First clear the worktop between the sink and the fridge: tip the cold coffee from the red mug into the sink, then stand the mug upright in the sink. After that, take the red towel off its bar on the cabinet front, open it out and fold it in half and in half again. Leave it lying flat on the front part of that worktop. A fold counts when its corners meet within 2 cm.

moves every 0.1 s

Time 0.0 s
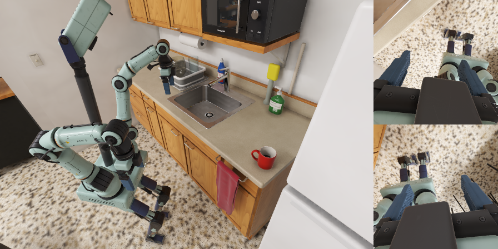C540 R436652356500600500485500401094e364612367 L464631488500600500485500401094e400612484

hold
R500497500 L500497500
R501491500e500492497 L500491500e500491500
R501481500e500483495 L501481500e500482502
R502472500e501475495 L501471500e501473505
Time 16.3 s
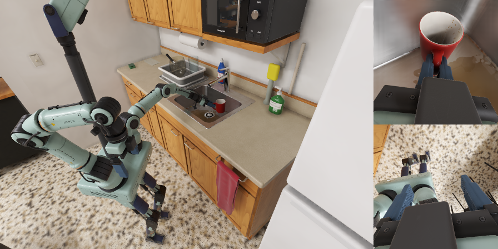C540 R436633356500600500485500401094e364593364 L538726577586552495494501400014e444655533

L501514502e499516504
L500507501e498509503
Le500503501
L500500500
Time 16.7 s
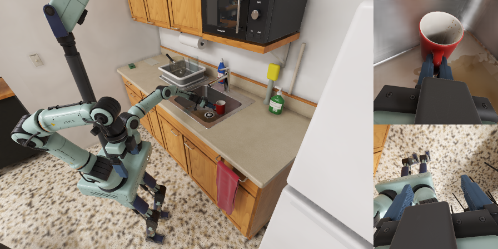C540 R436632356500600500485500401094e364593364 L538729578586551495494501400014e444659533

hold
hold
hold
L500500500
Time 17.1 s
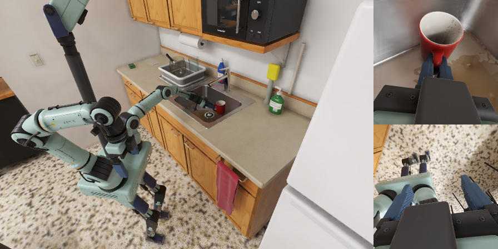C540 R436633356500600500485500401094e364593364 L538729578586551495494501400014e444659533

L500502500
L500505500
L500506500
L500507500
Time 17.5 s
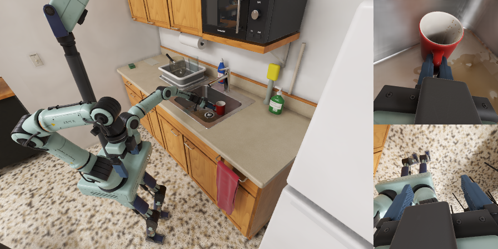C540 R436633356500600500485500401094e364593364 L538731578586551495494501400014e444661534

L500506500
L500506500
L500508500
L500499500
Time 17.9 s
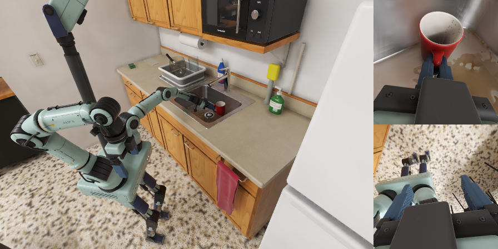C540 R436633356500600500485500401094e364593364 L538731578586550495494501400014e444662534

hold
hold
hold
hold
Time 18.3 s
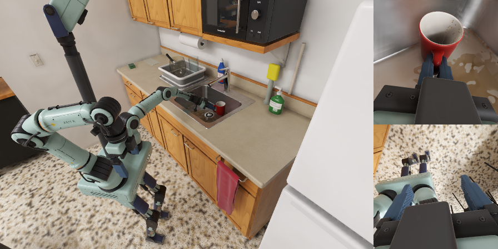C540 R436633356500600500485500401094e364593364 L538731578586551496494501400014e445662534

hold
L500500500499500500518
hold
hold
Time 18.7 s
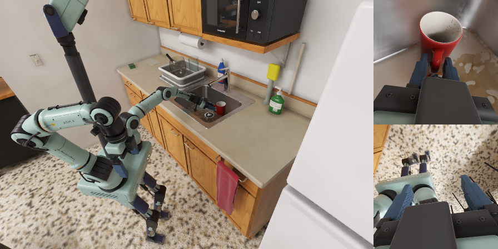C540 R436633356500600500485500401094e364593364 L538731578586551495494500400032e445662533

hold
L500500500500500500518
L499499500
L495496500
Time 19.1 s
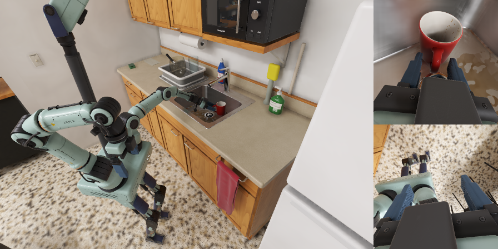C540 R436633356500600500485500401094e364593364 L538731578586551495494500400050e445662534

L490492501
L483486500
L476480498
L473473492
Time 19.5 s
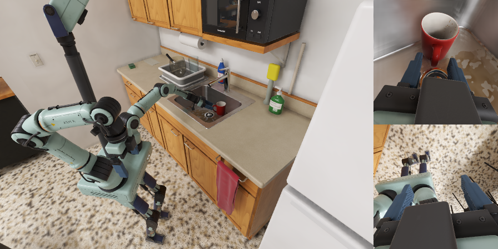C540 R436633356500600500485500401094e364593364 L532726578586551495495500400050e442655534

L473467484
L478461475500500500503
L482458466499500499500
L488456458498500500507
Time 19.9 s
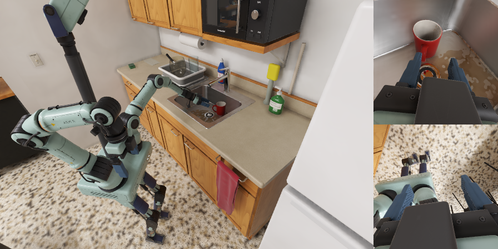C540 R436633356500600500485500401094e364593364 L525714570586551496495500400060e435637532

L493456451497500500500
L500457444496501501506
L505459438494501502500
L508461434493500503504
